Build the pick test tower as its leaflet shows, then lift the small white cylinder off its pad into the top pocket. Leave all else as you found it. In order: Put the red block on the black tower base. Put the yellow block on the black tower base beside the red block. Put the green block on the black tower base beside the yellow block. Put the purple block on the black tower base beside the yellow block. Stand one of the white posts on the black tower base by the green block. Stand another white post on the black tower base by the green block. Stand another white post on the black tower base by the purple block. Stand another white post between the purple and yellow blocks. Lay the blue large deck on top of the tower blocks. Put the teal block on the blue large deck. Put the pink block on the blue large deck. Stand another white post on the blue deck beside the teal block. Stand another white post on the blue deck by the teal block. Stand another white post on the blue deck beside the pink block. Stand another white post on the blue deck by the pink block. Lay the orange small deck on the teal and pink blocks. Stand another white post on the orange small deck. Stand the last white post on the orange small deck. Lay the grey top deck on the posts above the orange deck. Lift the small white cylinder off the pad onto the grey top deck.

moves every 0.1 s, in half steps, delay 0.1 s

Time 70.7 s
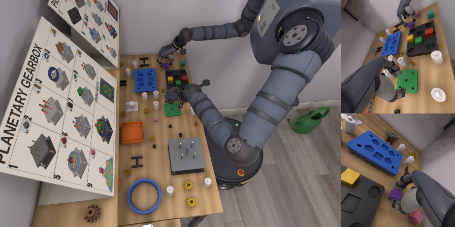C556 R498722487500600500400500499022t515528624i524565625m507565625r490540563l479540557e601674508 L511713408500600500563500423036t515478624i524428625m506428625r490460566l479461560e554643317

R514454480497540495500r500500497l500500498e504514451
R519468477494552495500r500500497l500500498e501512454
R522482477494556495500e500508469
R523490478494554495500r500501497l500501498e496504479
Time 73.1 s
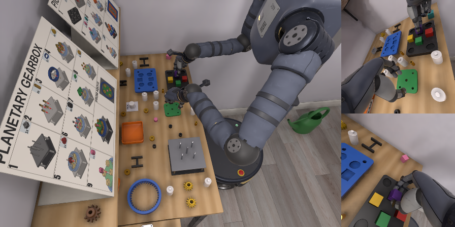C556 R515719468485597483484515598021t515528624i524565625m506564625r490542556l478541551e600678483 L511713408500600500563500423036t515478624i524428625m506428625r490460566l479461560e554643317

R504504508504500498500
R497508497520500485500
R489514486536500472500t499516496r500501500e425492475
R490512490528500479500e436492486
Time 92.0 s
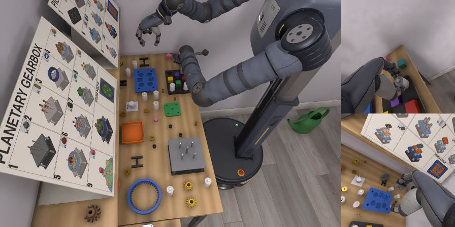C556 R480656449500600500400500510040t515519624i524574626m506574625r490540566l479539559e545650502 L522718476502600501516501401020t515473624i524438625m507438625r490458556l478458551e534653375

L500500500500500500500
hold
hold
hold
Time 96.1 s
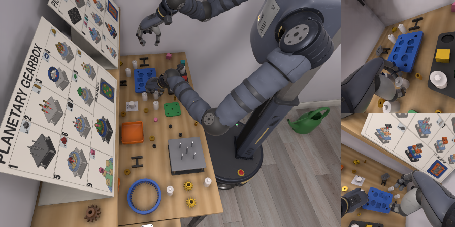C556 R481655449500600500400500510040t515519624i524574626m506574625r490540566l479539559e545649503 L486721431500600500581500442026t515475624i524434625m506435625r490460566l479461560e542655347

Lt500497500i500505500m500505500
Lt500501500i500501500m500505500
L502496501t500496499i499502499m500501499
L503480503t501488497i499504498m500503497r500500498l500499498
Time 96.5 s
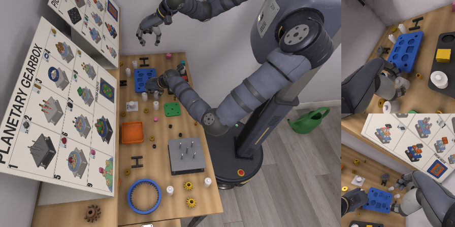C556 R481655449500600500400500510040t515519624i524574626m506574625r490540566l479539559e545649503 L486721431500600500581500442023t515476624i524437626m506439626r490460566l479461560e542655347

L505460509498502499500t501483496i499507498m500504497r500500497l501500497
L515442533498512496500t501488497i499506498m500504498l501499497
L523436560497520495500m500505498r500500497l501499497e461474525
L531452582495528493500i499507498r500500497
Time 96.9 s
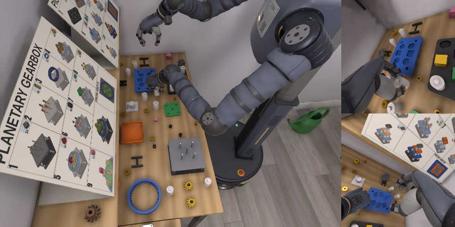C556 R481655449500600500400500510040t515519624i524574626m506574625r490540566l479539559e545649503 L488711436502600499578498437020t515473624i524437625m506438625r490460563l479460557e537652349

L537470597495536491500t501488497m500506498r500500497l500500498
L542482604493538489500t501486497i499508498r500500497l500500498
R500500500 L542488604492538491500t501485497m500507498l500500498
L540512600494534492500t501484496i498509497r500499497l500499498
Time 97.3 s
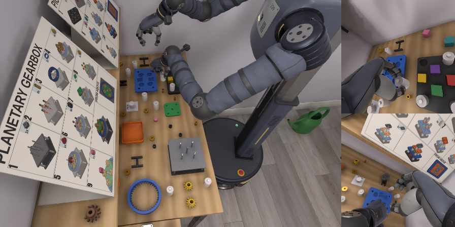C556 R481655449500600500400500510040t515519624i524574626m506574625r490540566l479539559e545649503 L495706454506600494562492422020t515473624i524438625m506438625r490460560l479460554e531649361

L533538592495530493500m499507497l500499498
L521544566495520496500
L509534536498512499500r499499499l500499499
L503520513
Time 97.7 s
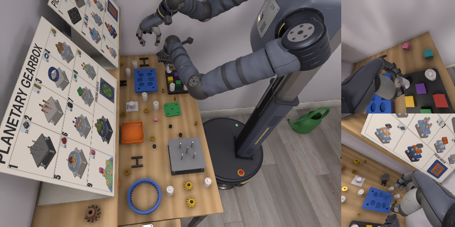C556 R481656449500600500400500510040t515519624i524574626m506574625r490540566l479539559e545649503 L503712473510599487542484410020t515473624i524438625m506439625r490459557l478459552e531648383

hold
Lr500498499
hold
L502502501
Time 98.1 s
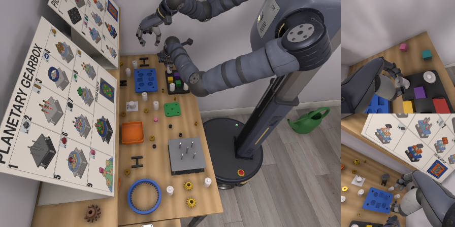C556 R481655449500600500400500510040t515519624i524574626m506574625r490540566l479539559e545649503 L503714474509599488541485410020t515473624i524438625m506439625r490458556l478458551e531649383

L502510501
L502518501
L500514503503500503500
L497506503506500505500
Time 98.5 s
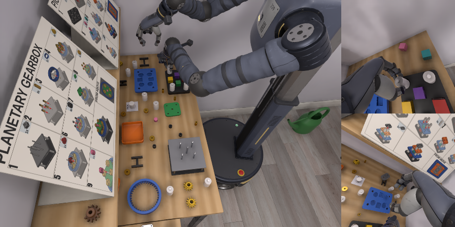C556 R481656449500600500400500510040t515519624i524574626m506574625r490540566l479539559e545649503 L503716475509599488541485410020t515473624i524438625m506439625r490457556l478458551e532650384

L501506496514500511500e507512469
L509508489520500516500
L509506489517500511500
L504502495
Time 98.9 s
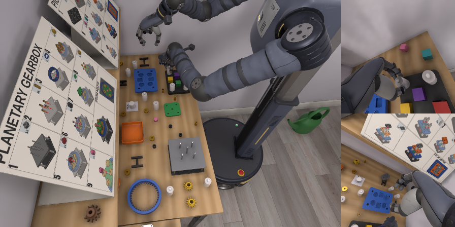C556 R481656449500600500400500510040t515519624i524574626m506574625r490540566l479539559e545649503 L503718474502600497541497409020t515473624i524438625m506439625r490457556l478458551e534652378

hold
hold
Lt501488497i499506498m500505498
Lt500496499i500502499m500502499
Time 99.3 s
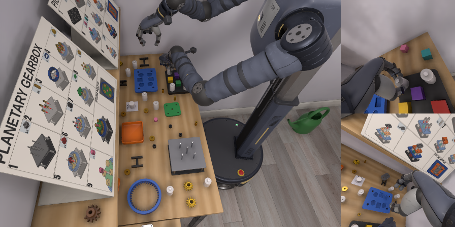C556 R481656449500600500400500510040t515519624i524574626m506574625r490540566l479539559e545649503 L504718474500600500541500409020t515473624i524438625m506439625r490457556l478458551e535653376

Lt500501500i500499500m500499500
L500498500t500502500i500498500m500498500
Lt500503500i500497500m500497500
Lt500504500i500496500m500496500
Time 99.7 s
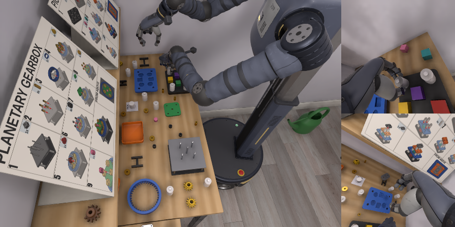C556 R481656449500600500400500510040t515519624i524574626m506574625r490540566l479539559e545649503 L504718474500600500541500409024t515475624i524436625m506437625r490457556l478458551e535653376

Lt500507500i500491500m500490500r500502503l501502503
Lt500504500r500503504l500501503
Lr500502506l501502505
Lm501498500l500501503
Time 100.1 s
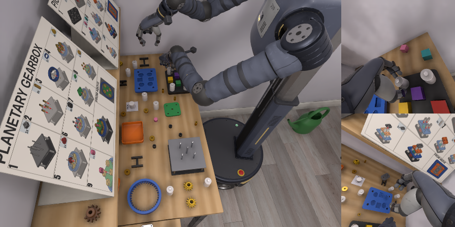C556 R481656449500600500400500510040t515519624i524574626m506574625r490540566l479539559e545649503 L504718474500600500541500409039t515481624i524427625m506427625r490459559l478459554e535653376

Lr500500502
Lr500500502l500500502
Lr500500502
L500498500r500500502
L500494500r500500502l500500502
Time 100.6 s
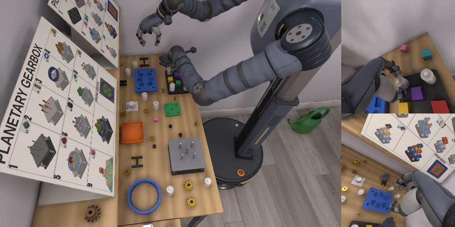C556 R481656449500600500400500510040t515519624i524574626m506574625r490540566l479539559e545649503 L504718474500600500541500409040t515481624i524426625m507426625r490460564l478460558e535653376

L500478500r500500502
L500462500
L500452500
L498454499l501501500
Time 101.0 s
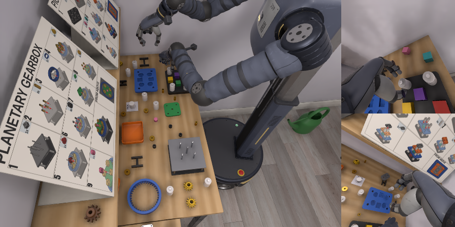C556 R481656449500600500400500510040t515519624i524574626m506574625r490540566l479539559e545649503 L504711474500600500541500409040t515481624i524426625m507426625r490460566l478460559e533652375

L497470500
hold
L502498501
hold
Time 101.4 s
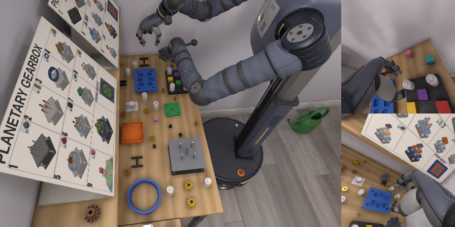C556 R481656449500600500400500510040t515519624i524574626m506574625r490540566l479539559e545649503 L503707474500600500541500409040t515481624i524426625m507426625r490460566l479461559e532650374

hold
R500498500 L500498500
Re493506499 Le491504498
Re487514497 Le487512497
Re485518496 Le488520495
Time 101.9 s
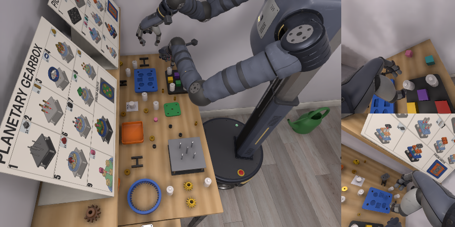C556 R481655449500600500400500510040t515519624i524574626m506574625r490540566l479539559e544650503 L504707474500600500541500409040t515481624i524426625m507426625r490460566l479461559e531651374

Re485518493 Le490522497
Re485518493 Le491524498
Re485518493 L500500500e491522498
Re487514494 Le491518498
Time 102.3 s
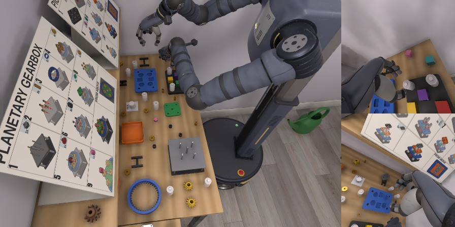C556 R480655449500600500400500510040t515519624i524574626m506574625r490540566l479539559e540655501 L503707474500600500541500409040t515481624i524426625m507426625r490460566l479461559e528657373

R501502498e491510498 Le493514499
Re496506499 L500500500
hold
hold
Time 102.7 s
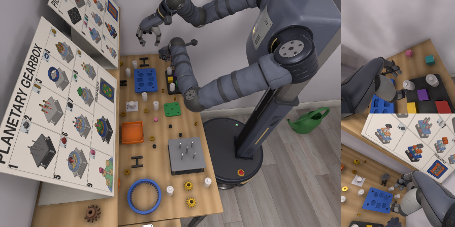C556 R481655449500600500400500509040t515519624i524574626m506574625r490540566l479539559e539656501 L503707474500600500541500409040t515481624i524426625m507426625r490460566l479461559e528659373

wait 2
Li500499500
Lt500507501i500489500m500495500r500500502
Lt500526500i499470496m499484500r499497518l500501507
Lt500542492i498459490m499465495r497473543l498491532
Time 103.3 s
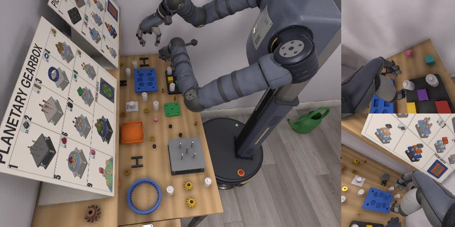C556 R481656449500600500400500510040t515519624i524574626m506574625r490540566l479539559e539656501 L503707474500600500541500409048t515485625i524420625m507423625r490460567l479461560e528658373

Lt500544483i497457482m498452485r496431543l494456545
Lt499530483m498464486r497419521l488420521
Lt499515488r501442498l492424491
Lt500506494m499492494r502476492l496460482
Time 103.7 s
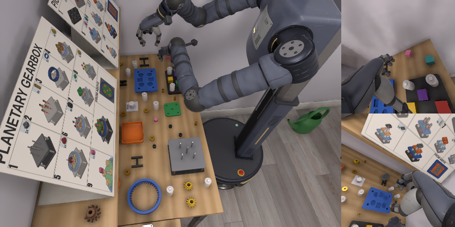C556 R481656449500600500400500510040t515519624i524574626m506574625r490540566l479539559e539656501 L503707474500600500541500409096t515533610i521372609m504375612r486388614l470401603e528659373

Lr501488493l502489490
L497498497500498500500t501497503i500503503m500501501r500496499l502498498
L488494493500488500500t500497502i500501501m500502502
L476492488501476498500t500497503i500503503m500503503r500502502
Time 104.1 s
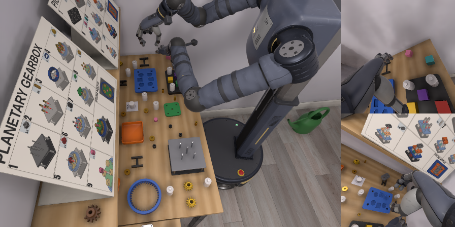C556 R481656449500600500400500510040t515519624i524574626m506574625r490540566l479539559e539656501 L503707474500600500543500410096t515535608i521372609m504372610r488372607l470378587e528659372

L463498485503462497500t500497502i500502502m500501501
L453506482504450498500t500493505i500505503m500502501
L450514479505444497500t500499501i500502501m500501501
L447520477505442497500t500502499i500499499m500500501
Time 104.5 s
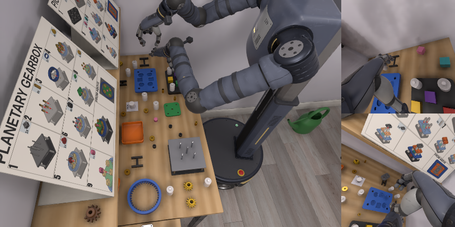C556 R481656449500600500400500510040t515519624i524574626m506574625r490540566l479539559e539656501 L494707470502600503568501427096t515529612i521376611m504374611r488373608l470378587e530662373

L445522478504440498500i500498499m500499500
L444524480506440499500
L446526481506440499500e514512527
L445530478506442499500e510508532
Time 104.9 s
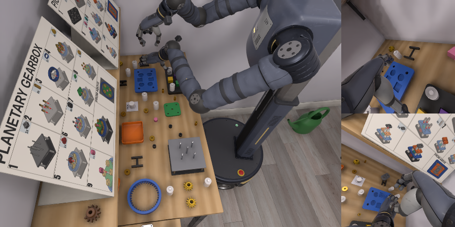C556 R481656449500600500400500510040t515519624i524574626m506574625r490540566l479539559e539656501 L484711466502600508591501459096t515532610i521374610m504373612r488373608l470378587e534665376

L448532478506444502500e512506536
L455536479506448502500e505498532
L467532483504460501500e494488526
L476526488502474501500e490486518
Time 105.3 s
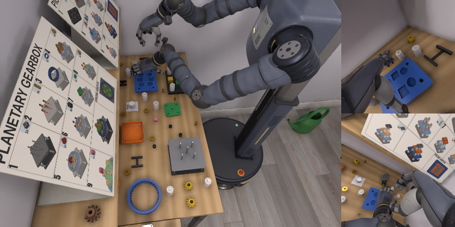C556 R481656449500600500400500510040t515519624i524574626m506574625r490540566l479539559e539656501 L472719461498599513600502503096t515533610i521374611m504373612r488373608l470378587e535665384

L488514495500486503500e494490511
L496506499
L500500500
hold
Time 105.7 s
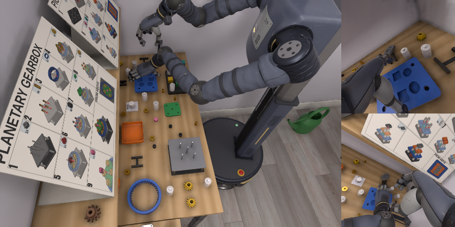C556 R481656449500600500400500510040t515519624i524574626m506574625r490540566l479539559e539656501 L469722460495599513599503512096t515533610i521374611m504373612r488373608l470378587e534664386

hold
L500502500
L500510500
L500518500e496496502
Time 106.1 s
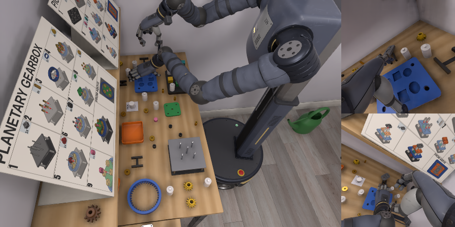C556 R481656449500600500400500510040t515519624i524574626m506574625r490540566l479539559e539656501 L469722460495599513599503512096t515533610i521374611m504373612r488373608l470378587e534664386

L500520500e492492501
L498514499e493492499
L498508499
L498504499501500498500
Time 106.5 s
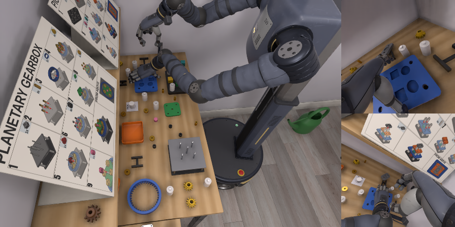C556 R481656449500600500400500510040t515519624i524574626m506574625r490540566l479539559e539656501 L469726461495599513599503512096t515533610i521374611m504373612r488373608l470378587e533663386

hold
hold
Lt500497503i500504504m500505504r500504504l501504504
Lt500495504i500505504r500505504
L501498498i500506504m500505504r500506504l501504504e494494498
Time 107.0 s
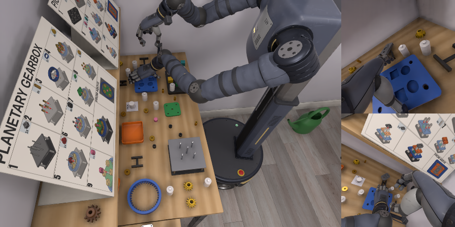C556 R481656449500600500400500510040t515519624i524574626m506574625r490540566l479539559e539656501 L469726460496599513599502512096t515531612i521376612m504376614r488375610l471380589e533663386

Lt500497502i500506505m500505504r500506504l501503503e493492496
Lm500505504r500505504l500503503
Lt500498501i500505504m500506504r500504503l500503503
L500500500t500497502i500509505m500506504r500505503l500504503
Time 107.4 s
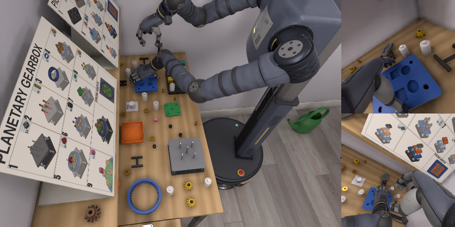C556 R481656449500600500400500510040t515519624i524574626m506574625r490540566l479539559e539656501 L469726460496599513599502512096t515527614i521382617m504381618r488381615l472384593e532662386

Lt500496503i500509505m500506504r500506503l500504503
Lt500497502i500508504m500506503r500505503l500504504
Lt500501499i500502501m500506503r500504503l500506505
Lt500498500i500506502m500501500r500506503l500508506
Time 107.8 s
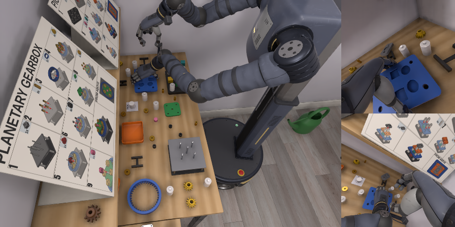C556 R481656449500600500400500510040t515519624i524574626m506574625r490540566l479539559e539656501 L469726460496599513599503512096t515525616i521388621m504388623r488388618l472388597e532662386

Lt499492503i500508503m500502500r500508503l501508505
Lt499486506i500510504m500503500r500502500
Lt499485506i500512504m500505501r500502501l500502501
Lr500502501
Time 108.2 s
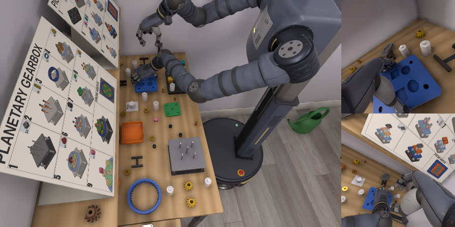C556 R481656449500600500400500510040t515519624i524574626m506574625r490540566l479539559e539656501 L469726460496599513599503512096t516524617i521388622m504389623r488389620l472398603e532662386

Lt498487504i500514505r500503501
R499500502 Lt498488503m500506501r500505501
hold
L498500499t497490503i500515505m500507501r500504501
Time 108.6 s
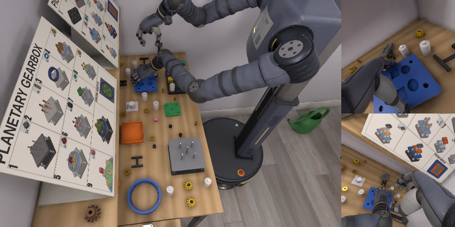C556 R481656449500600500400500510040t515519624i524574626m506574625r490540566l479539559e539656501 L469725460496599514599502512096t517522618i521387621m504388623r488388619l472398603e532662386

L500482500e489490494
L506458499e483484486
L526432500t496489503m501507501r501503501e484488472
L551418498e489494466
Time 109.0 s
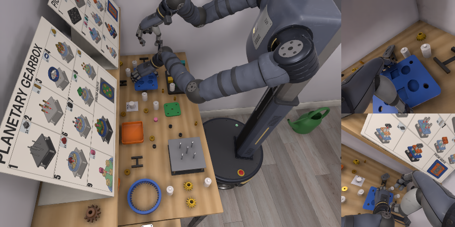C556 R480656449500600500400500510040t515519624i524574626m506574625r490540566l479539559e539656501 L472718460496599514599502512096t516522618i521388621m504388623r488388619l472398603e530660382

L571418499e494498469
L587428501e499502479
L604454502e509514486
L616480504t497490503r500504501e519524492
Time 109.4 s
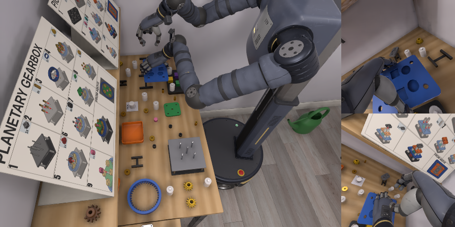C556 R481656449500600500400500510040t515519624i524574626m506574625r490540566l479539559e539656501 L486704460495599514599503512096t515522618i521388621m504388623r488388619l472398603e529660377

L616504504e528532500
L606516504e530532504
L577524504e525526505
L544524503
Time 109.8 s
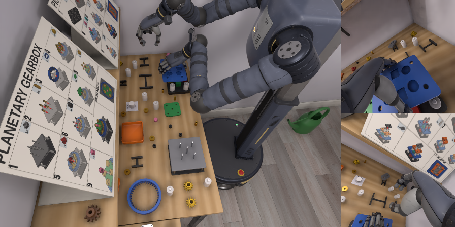C556 R481655449500600500400500510040t515519624i524574626m506574625r490540566l479539559e539656501 L511706461495599514599503512096t515523618i521388622m504388623r488388619l472398603e535667376

L520516501
Lt498491503r500503501
hold
L500500500
L500502500
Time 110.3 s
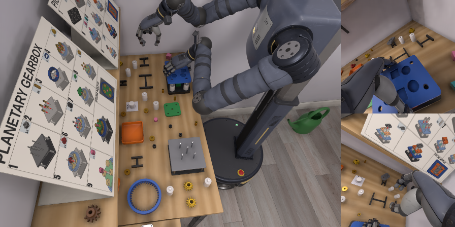C556 R481656449500600500400500510040t515519624i524574626m506574625r490540566l479539559e539656501 L513708461496599513599502512096t515523618i521388622m504389623r488388619l472398603e537668377

L504514498503500500500
L507524498506500499500
L504518498506498499500
L501508498
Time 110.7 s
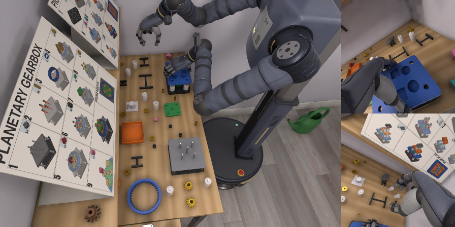C556 R481656449500600500400500510040t515519624i524574626m506574625r490540566l479539559e539656501 L514711461496599516599502512096t515523618i521388622m504389623r488388619l472398603e538670375

L501508498t499491502i499514505r500504501
L501512498
L500514500
L500516500
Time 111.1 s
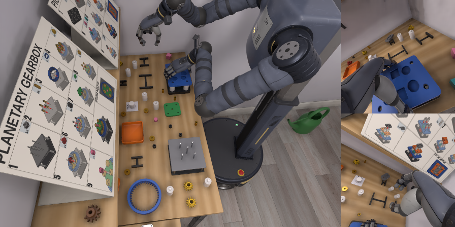C556 R481656449500600500400500510040t515519624i524574626m506574625r490540566l479539559e539656501 L514713460496599517599502513096t516523618i521388622m504389623r488389619l472398603e539671375

hold
hold
hold
L502504501t499493502i499510503m500505501r500502501
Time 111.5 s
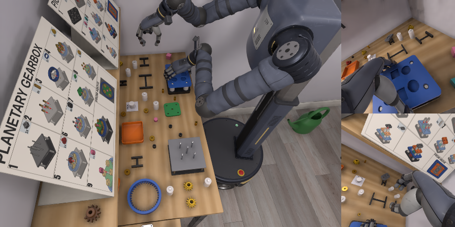C556 R481655449500600500400500510040t515519624i524574626m506574625r490540566l479539559e539656501 L514715461495598517599502513096t516523617i521388622m504389623r488389619l472398603e540671375

Lt499498501i500503502m500502501r500501500
Lt500501500i500499500m500499500r500499500l500499499
L500502503t501503499i500498499m500498499r500498499l500498498
Lt500503497i500497498m500497497r500497498l500496498
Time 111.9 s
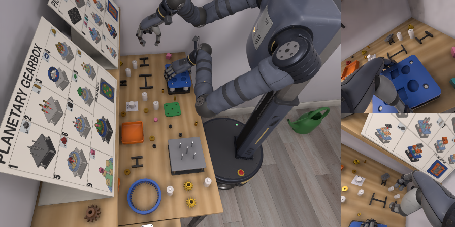C556 R481656449500600500400500510040t515519624i524574626m506574625r490540566l479539559e539656501 L514715461496599517599502513096t516525617i521386621m504387622r488387618l472397602e540671375

Lt502504497i500497498m500496497r500496497l500495497
L500500500t497507494i500488491m500490493r500493495l499487490
Lt499504497i500491493r500492494l500489491
Lt499501499i500495495r500493495
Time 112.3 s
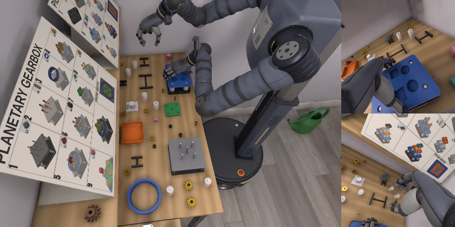C556 R481656449500600500400500510040t515519624i524574626m506574625r490540566l479539559e539656501 L514715461496599517599502513096t514532612i521377614m504378616r488380613l472387596e540671375

Lt501498501l500494495
hold
L501498498l500498498
hold
L500498500
